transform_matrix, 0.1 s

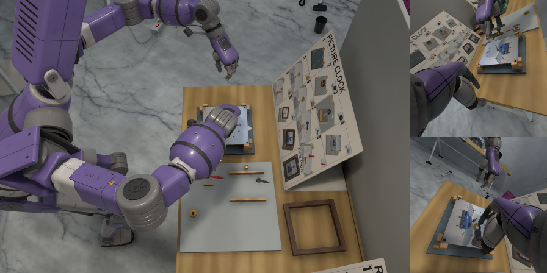R 570 -79 82, -1 0 -100, 45 89 -1, 7, tips 18 31 107, 18 61 108, 6 44 65, -10 43 57. L 617 151 76, 0 0 -100, -49 87 0, 16, tips 15 -25 125, 15 -68 125, 6 -43 74, -10 -41 66. Base. Camera 441 -651 1043, 6 50 -86, 98 -18 -4
right matrix: -0.895 0.447 -0.007 0.570 0.447 0.895 -0.003 -0.079 0.005 -0.005 -1.000 0.082; gripper: 0.007; thumb: 0.018 0.031 0.107; index: 0.018 0.061 0.108; middle: 0.006 0.044 0.065; ring: -0.010 0.043 0.057
left matrix: -0.870 -0.493 0.000 0.617 -0.493 0.870 -0.005 0.151 0.002 -0.004 -1.000 0.076; gripper: 0.016; thumb: 0.015 -0.025 0.125; index: 0.015 -0.068 0.125; middle: 0.006 -0.043 0.074; ring: -0.010 -0.041 0.066
base: 0.000 0.000 0.000

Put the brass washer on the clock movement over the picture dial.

right matrix: -0.882 0.470 0.000 0.578 0.470 0.882 -0.001 -0.060 -0.001 -0.001 -1.000 0.082; gripper: 0.000; thumb: 0.018 0.033 0.105; index: 0.019 0.056 0.106; middle: 0.006 0.044 0.064
left matrix: -0.870 -0.493 0.001 0.616 -0.493 0.870 -0.005 0.151 0.002 -0.005 -1.000 0.077; gripper: 0.015; thumb: 0.015 -0.026 0.125; index: 0.014 -0.068 0.125; middle: 0.006 -0.044 0.075
